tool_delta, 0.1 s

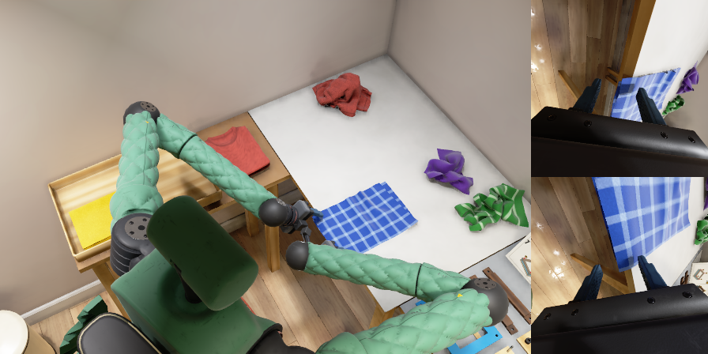R 175 1614 808, 59 74 31, 66 -67 35, 60. L 97 1614 952, 60 75 29, 67 -67 33, 60. Base. Camera 1620, -3 82 57, 100 4 0

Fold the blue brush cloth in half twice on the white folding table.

R500502503 L500502503 B500500500
